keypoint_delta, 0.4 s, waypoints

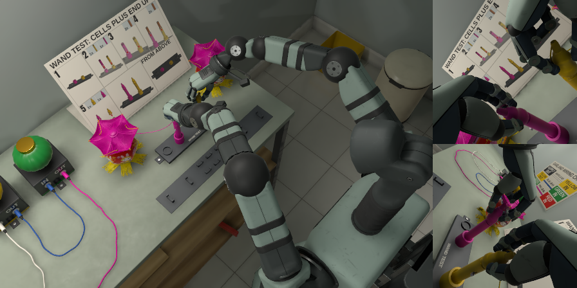R -86 1045 755, -21 97 -8, -89 -23 -39, 15, tips 13 24 105, 20 52 105, 6 53 106, -8 36 48. L -149 1043 683, -15 98 12, 73 20 -65, 14, tips 12 -24 105, 21 -51 106, 5 -51 106, -8 -36 48. Base. Camera 2010, -3 87 50, 100 3 0

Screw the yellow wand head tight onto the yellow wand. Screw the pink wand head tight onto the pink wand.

R476498489523500510549513522t501509498i499496499m500496499r500499500 L480498517520499482539511465t501490498i499505498m500506498r500500500 B500500500
